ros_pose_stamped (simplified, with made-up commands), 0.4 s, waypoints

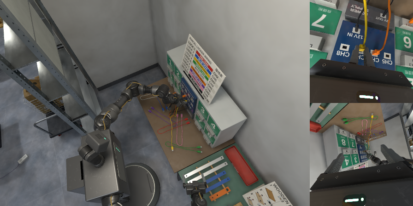R 540 -171 319, 18 80 -57, -98 22 0, 110. L 690 401 256, 68 12 -72, -17 99 0, 15. Base. Camera 378 -339 1643, 5 50 -86, 96 -26 -10
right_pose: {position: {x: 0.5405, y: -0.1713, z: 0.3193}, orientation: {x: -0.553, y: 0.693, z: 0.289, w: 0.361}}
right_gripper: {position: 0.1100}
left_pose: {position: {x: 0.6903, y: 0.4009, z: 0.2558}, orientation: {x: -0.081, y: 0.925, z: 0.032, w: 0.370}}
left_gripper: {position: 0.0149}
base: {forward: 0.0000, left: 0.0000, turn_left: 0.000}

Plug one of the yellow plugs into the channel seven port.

left_pose: {position: {x: 0.6956, y: 0.4012, z: 0.2554}, orientation: {x: -0.080, y: 0.925, z: 0.032, w: 0.371}}
left_gripper: {position: 0.0000}
base: {forward: 0.0001, left: 0.0000, turn_left: 0.000}
